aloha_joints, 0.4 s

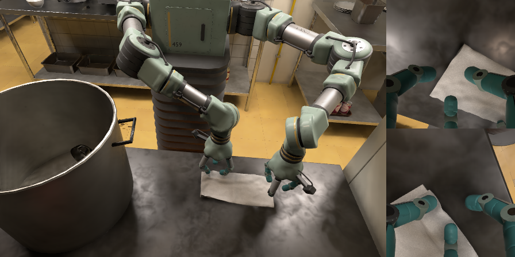R joints 94 -14 -122 75 -97 71 124, 451 134 15, 1 -1 -100, -50 86 -1, 39, tips 0 -28 146, 25 15 146, -23 14 146. L joints 93 47 -111 89 -112 84 -16, 533 319 57, 0 0 -100, 85 -53 0, 40, tips 0 28 147, 25 -14 146, -25 -14 146. Torso joints 446. Camera 960 82 693, -72 -4 -70, -9 100 3
[1.620, 0.825, -1.934, 1.548, -1.957, 1.473, -0.274, 0.28, 0.000, 0.028, 0.147, 0.025, -0.014, 0.146, -0.025, -0.014, 0.146, 1.635, -0.240, -2.126, 1.301, -1.685, 1.231, 2.166, 0.27, 0.000, -0.028, 0.146, 0.025, 0.015, 0.146, -0.023, 0.014, 0.146, 0.446]

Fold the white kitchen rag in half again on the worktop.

[1.598, 0.740, -1.906, 1.461, -1.949, 1.491, -0.147, 0.29, 0.000, 0.028, 0.147, 0.025, -0.015, 0.146, -0.025, -0.014, 0.146, 1.665, -0.239, -2.104, 1.307, -1.663, 1.257, 2.147, 0.29, 0.000, -0.028, 0.147, 0.025, 0.014, 0.147, -0.025, 0.014, 0.147, 0.446]
